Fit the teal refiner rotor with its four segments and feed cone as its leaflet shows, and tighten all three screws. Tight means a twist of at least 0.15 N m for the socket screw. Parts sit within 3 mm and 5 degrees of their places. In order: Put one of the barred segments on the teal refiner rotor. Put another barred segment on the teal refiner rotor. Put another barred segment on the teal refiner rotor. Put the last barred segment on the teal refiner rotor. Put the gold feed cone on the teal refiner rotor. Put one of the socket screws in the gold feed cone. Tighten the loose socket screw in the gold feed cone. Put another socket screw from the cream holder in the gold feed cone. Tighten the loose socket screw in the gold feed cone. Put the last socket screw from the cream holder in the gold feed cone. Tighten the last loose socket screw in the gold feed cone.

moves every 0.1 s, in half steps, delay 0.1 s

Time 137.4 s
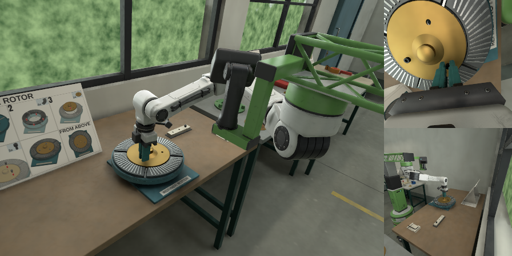C530 R474657457500600500542500409011e551576486

R496500501499608503500
R496500501499608503500e500500500
R496500501501608502500
R496500501501608502500
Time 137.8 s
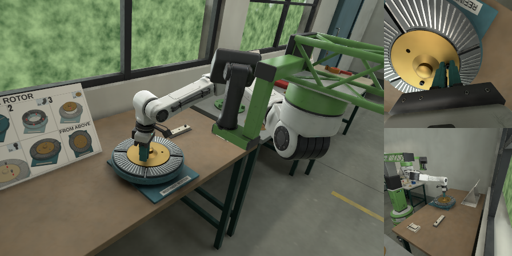C530 R474657456500600500463500407011e551576486

R496500501501608502500e497504499
R497500502501608502500
R497500502501608502500e500502500
R497500502501608502500
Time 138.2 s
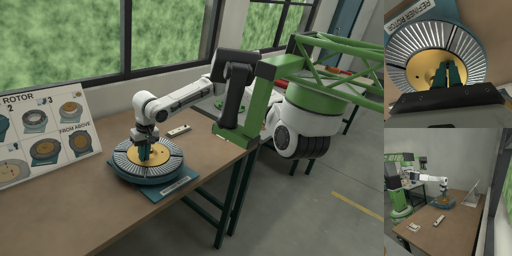C530 R474657456501600500407501463011e551577486

R497500502501608502500e500502500
R497500502501602502515
R498500501501568502508
R499500503501530502500
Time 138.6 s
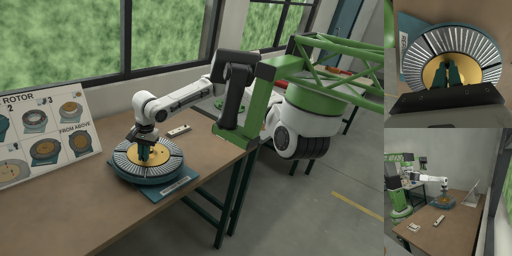C530 R473657456501600500407501537011e551578486

R499500503501512502500
R500500500500510500500
R499500498500510500500
R500498500500510500500e500496500
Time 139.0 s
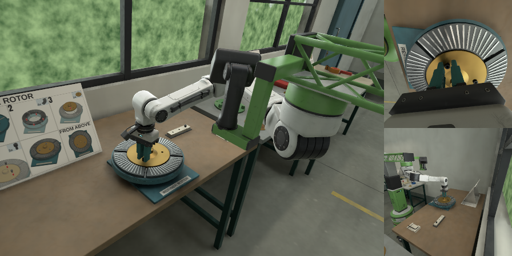C530 R473657457500600500412500548019e551578486

R500498500500510500500e500494500
R500500500500510500500e500498500
R500500500500510500500
R500498500500510500500
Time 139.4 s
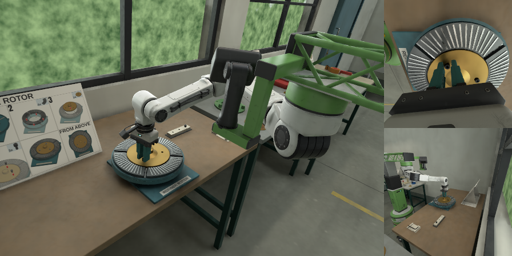C530 R473657457500600500416500554019e551578486

R500498500500512500500
R502500499500512500500
R502500499500510500500
R500500500500510500500
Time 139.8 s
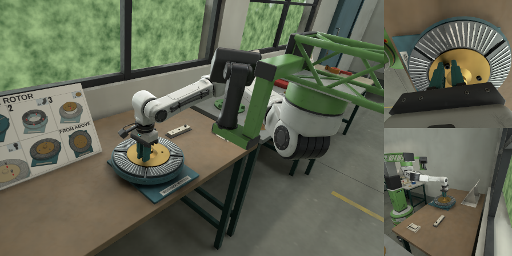C530 R473657457500600500421500561019e551578486

R500500500500510500500
R500498500500510500500
R498498497500510500500
R492500488
